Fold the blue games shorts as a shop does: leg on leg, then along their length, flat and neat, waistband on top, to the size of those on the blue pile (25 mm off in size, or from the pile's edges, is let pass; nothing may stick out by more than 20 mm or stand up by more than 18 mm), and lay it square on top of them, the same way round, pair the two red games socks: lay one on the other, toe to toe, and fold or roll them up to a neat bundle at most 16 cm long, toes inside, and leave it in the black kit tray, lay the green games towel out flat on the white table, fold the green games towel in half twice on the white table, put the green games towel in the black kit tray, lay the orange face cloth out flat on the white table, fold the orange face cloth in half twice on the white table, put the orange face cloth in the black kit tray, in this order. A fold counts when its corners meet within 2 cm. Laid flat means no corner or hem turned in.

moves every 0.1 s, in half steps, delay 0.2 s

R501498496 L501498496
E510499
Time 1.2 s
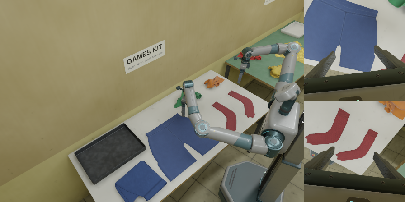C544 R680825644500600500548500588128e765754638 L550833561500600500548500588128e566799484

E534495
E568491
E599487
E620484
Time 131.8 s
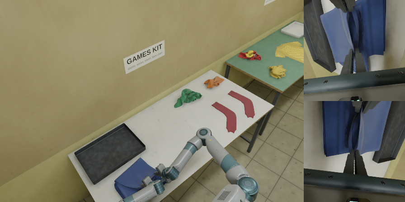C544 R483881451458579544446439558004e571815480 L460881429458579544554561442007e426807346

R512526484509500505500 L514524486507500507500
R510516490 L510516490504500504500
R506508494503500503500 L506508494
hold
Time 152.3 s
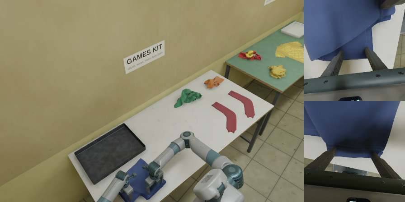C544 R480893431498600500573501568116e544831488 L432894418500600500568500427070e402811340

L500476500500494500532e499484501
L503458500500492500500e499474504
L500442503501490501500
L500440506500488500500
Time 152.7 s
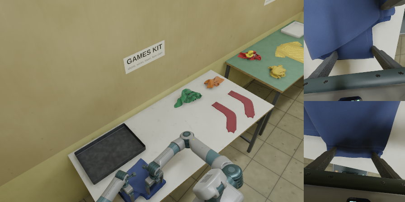C544 R480893431498600500573501568116e544831488 L431891418500600500570500429112e402809340

L499454510500478500500
L498472514500470500500
L498486520500460500500
L495490526500456500500
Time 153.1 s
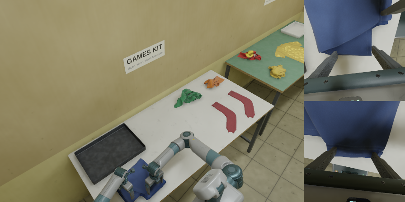C544 R480893431498600500573501568116e544831488 L431883419500600500576500435112e402805340

L494492533500452500500
L491492538500452500500
L490494546500452500500e511498541
L489494550500452500500
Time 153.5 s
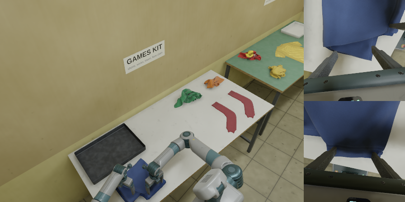C544 R480893431498600500573501568116e544831488 L430882424500600500590500457112e403805343

L489494553500452500500
L489494556499452501500
L489496556499452501500
L490496557501452501500
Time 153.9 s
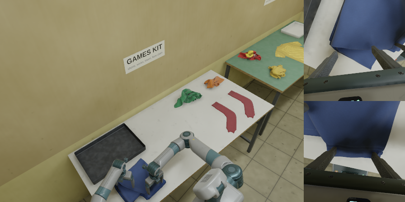C544 R480893431498600500573501568116e544831488 L428881433501600500599499484112e405804350

L489496556501452501500
L489496553501452501500
L490496548501452501500
L490498546501452501500e520498543
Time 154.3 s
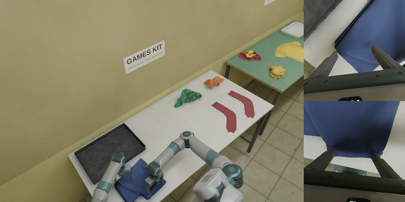C544 R480893431498600500573501568116e544831488 L425881443500600500599500516112e409805360

L493498540501452501500
L494496536500452500500
L497496527500452500500
L498498520500454500500
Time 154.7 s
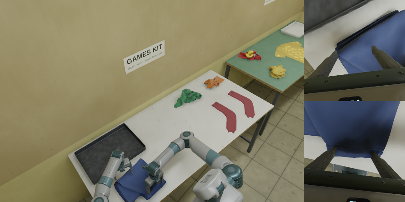C544 R480893431498600500573501568116e544831488 L424881450500600500591500540112e411805365

L500506511501464501500
L500516506501476501500
L502534504501486501500
L501548501500490500500
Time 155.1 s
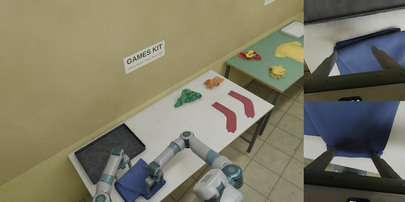C544 R480893431498600500573501568116e544831488 L423881453500600500579500562112e413805369

L501554501500492500500
L501552501500492500500
L503540500
L503528500
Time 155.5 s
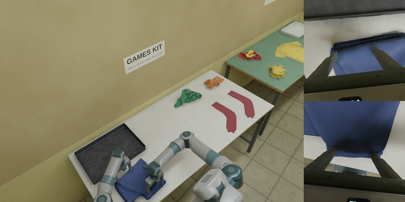C544 R480893431498600500573501568116e544831488 L423889454500600500575500567112e414809370

L501514499501498501500
Le503502503
L500510497
hold
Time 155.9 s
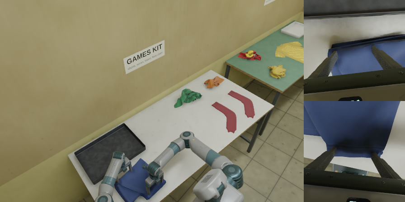C544 R481893431498600500573501568116e544831488 L423892454500600501573499568112e414812370

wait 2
R504500498 L500504497
R504492498 L500498497
R504480498 L500486497
R504466498 L500472497
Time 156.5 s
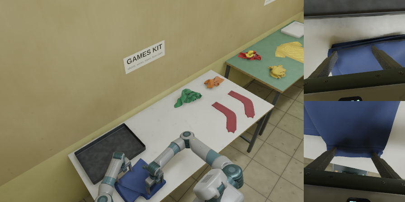C544 R481893431499600500573501568116e544831488 L423892454500600501573499568112e414811370

R503456497 L500458497
R501452499501498499500 L501450496500502500500
R503456500501488499500 L500452494500512500500
R506462503500476500500 L498460490500524500500
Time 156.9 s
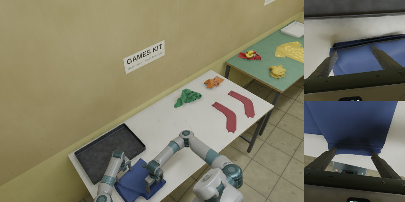C544 R481888431499600500573500568116e543828488 L423888454500600500573500568112e414810370

R506468508500464500500e503466511 L497466486500536500500
R509472514500456500500e509466514 L497466480500542500500
R512474522500454500500e517472516 L496468472500546500500
R516474529500454500500 L496468466499546501500
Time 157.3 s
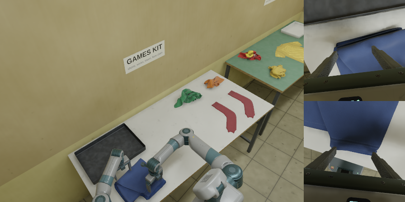C544 R481881432500600500559500580116e542822490 L422881452500600501584500554112e412805367

R519474535500454500500 L496470458499546501500
R524476542500454500500 L494472451500546500500
R525478549500452500500 L493474444500546500500e479484453
R528480554500454500500 L493476438499548499500e479482450
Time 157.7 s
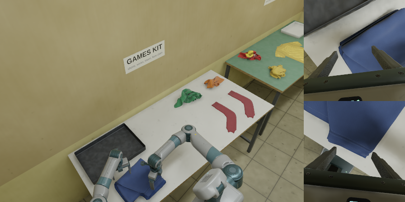C544 R484877437500600500539500592116e546819492 L421876447500600500595500533112e410803363

R533482561501454499500 L492476429499548499500
R536482567501454499500 L492478424499546499500
R538484574500452500500 L491480420500546500500
R539486578500452500500 L490484414500546500500
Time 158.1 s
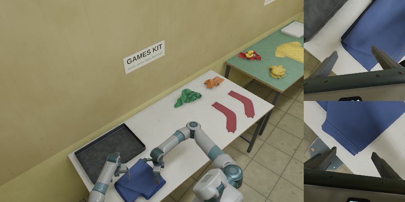C544 R489874446500600500512500599116e554815497 L420873436500600500600500505112e406800353

R543488582500454500500 L490486408499546501500
R545490586500454500500 L489488404499546501500
R544492585500458500500 L489490407497542500500
R539494578503462500500 L489494415499538499500
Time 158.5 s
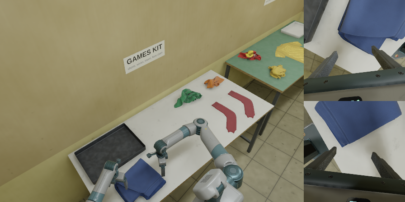C544 R496872462500600499480501598116e570812503 L417870420499600501597501474112e401799336

R531496560503472500500 L494496434499528499500
R522498540503480500500e533490506 L496498452499520499500e495496459
R512498522 L498498473
hold
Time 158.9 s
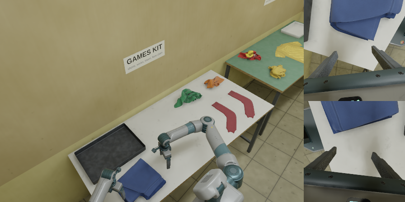C544 R501871472500600500464500593116e579811504 L416869408500600500591500458112e400799325

R503500503
R503500500500500500500
hold
hold
R494498500500500500460 L511498502501498501460
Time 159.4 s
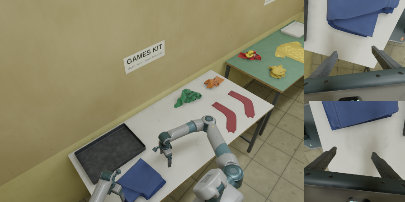C544 R502872474500600500461500592116e581810505 L415869406500600500589500455112e400798323

R484498502500498500460 L524498509501494501460
R469498504500496500460 L547498520500486500460
R453498506500492500472 L567500528500480500465
R441500507500490500500 L586502537500474500500
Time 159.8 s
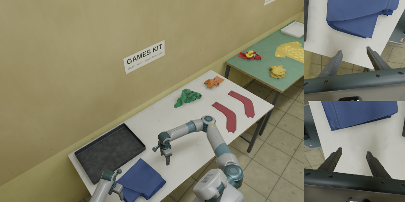C544 R501871474500600500460500592071e580810505 L417869407500600500590500457070e400798323

R432502510500490500500 L597502542500470500500
R430502511501490501500 L602504544500466500500e514502584
R431504509501490501500 L602506544500466500500e517500584
R432504508501488501500e437500482 L597506542501466499500
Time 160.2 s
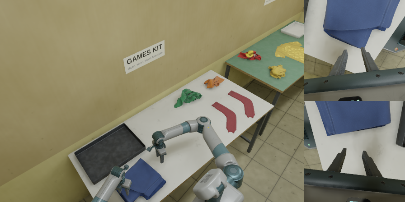C544 R490872476501600500455501589052e572810503 L431870414500600500596500471044e401799332

R435506508501488501500 L593508538501466499500
R438504507501488501500 L586506537501466499500
R445508506501490501500 L583512534499466499500
R448508506500490503500 L579512533499466499500
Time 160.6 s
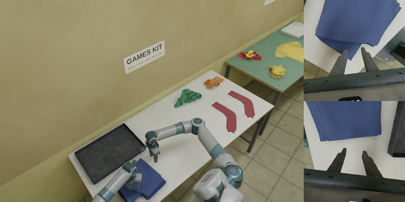C544 R477873478501600500448500586052e559810500 L449871421500600500600501494044e404798349

R451508506500490503500 L573512530500464500500
R456510506501488501500 L567514528501464499500
R461510504501488501500 L560514524501466499500
R465512502501488501500 L553516523501466499500
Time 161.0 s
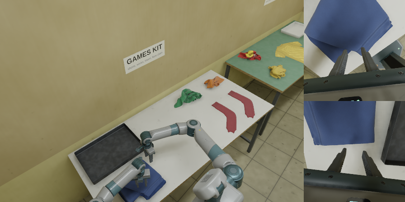C544 R469875479500600500443500582052e552811497 L462874427500600500599500515044e409800361

R469512501500488500500 L546516521500466500500
R476512502500488500500 L542518517500466500500
R480514501500490500500 L536520515500466500500
R486516500501492501500 L529520510500470500500
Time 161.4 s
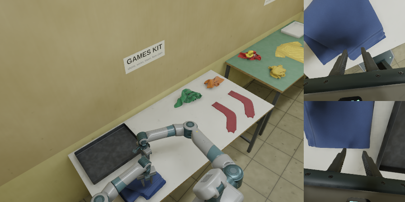C544 R464877480501600500438500579052e548811495 L469876430500600500595500532044e412802367

R489518498501492501500 L524522509500476500500
R491524497 L520528508501484499500
R494532497500496500500 L517536508501490499500
R496540499500496500500 L516544507500492500500
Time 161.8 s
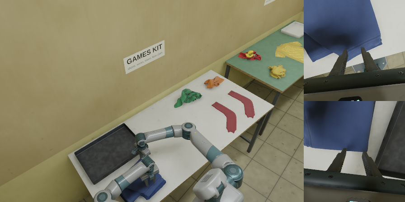C544 R461880480500600500434500575052e545813493 L474880433500600499588500548044e415805372

R497544497 L511548505501492501500
R497544497 L510548504501492501500
R499540499501498501500 L507542501501494501500
R500532497 L506532500500496500500
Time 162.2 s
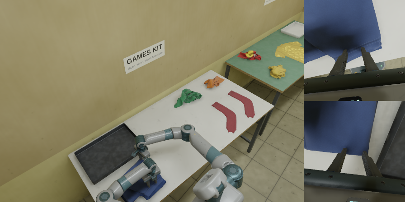C544 R460888480501600500433501574052e544817492 L476889434500600500585500553044e417812374

R500522497 L503522500500496500497
R500512497500498500500e496502496 L503516500501498499509
hold
hold
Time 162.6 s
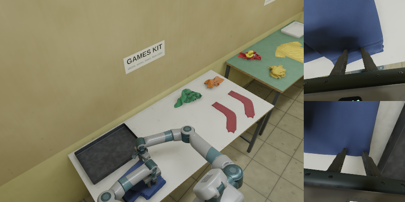C544 R460892480500600501432499573052e544819491 L476892434499600500584501555042e418814375

L501514496
hold
hold
L501506496
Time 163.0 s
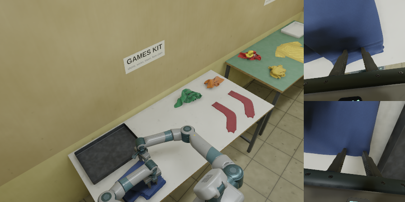C544 R459892480500600501431500573052e543819491 L476893435499600500584501554043e418815375

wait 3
R503504497 L501502496
R503498497 L501498496
R501488499 L501488496
R501478499 L501478496
R501466499 L501468496
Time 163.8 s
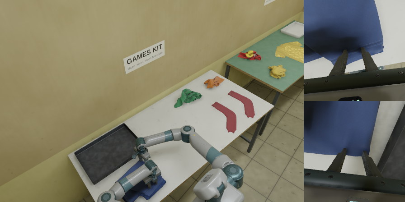C544 R459891480500600501431500573052e543819491 L476893435499600501584500555043e417815374

R504458498 L501460496
R504454498 L498456496e497470500
R506454500500502500500 L498456496e496468499
R506454500500508500500 L496456493499506501500
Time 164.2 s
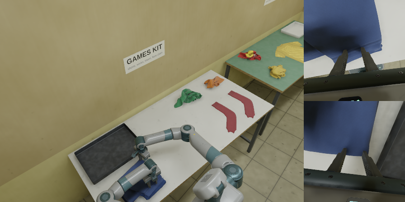C544 R459887480500600500431500573052e544816492 L476888434500600500584500555044e417812374

R510456498500516500500 L491456489500514503500
R517458497500522500500 L482456481502518504500
R525458494500524500500 L477458472503520503500
R532458489500526500500 L469458463503522503500
